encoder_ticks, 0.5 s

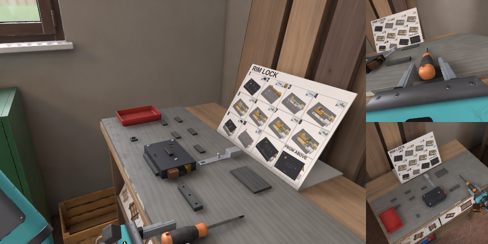R joints 46 1 135 121 60 37, 613 -336 37, 100 3 -5, 3 -100 0, 57. Camera 464 -708 478, 37 84 -41, 92 -40 0
2573,2063,3579,3423,2730,2467,57

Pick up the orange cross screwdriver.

2557,2077,3568,3441,2723,2457,42
